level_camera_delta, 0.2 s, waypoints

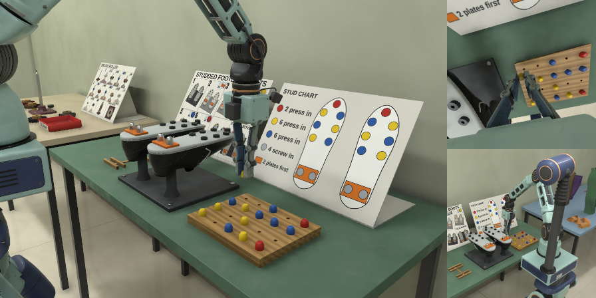R 50 317 863, 0 100 1, 64 1 -76, 16. Base. Camera 404, 0 30 95, 100 0 0

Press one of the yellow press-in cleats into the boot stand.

R489452517500500501484 B500500500
